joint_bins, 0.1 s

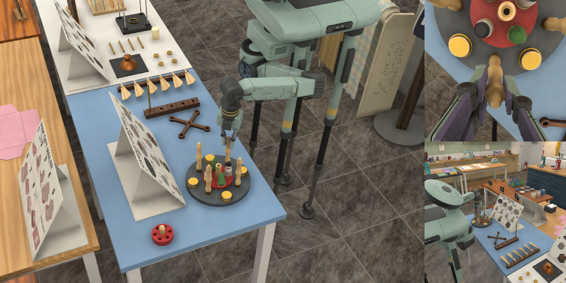R joints -107 109 72 103 67 102 127, 505 357 144, 0 0 -100, 78 -62 0, 18. Torso joints 616. Base. Camera 1093 1553 1430, -29 -66 -70, -93 38 2

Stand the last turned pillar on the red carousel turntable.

128 127 129 128 129 128 128 0 128 128 128 128
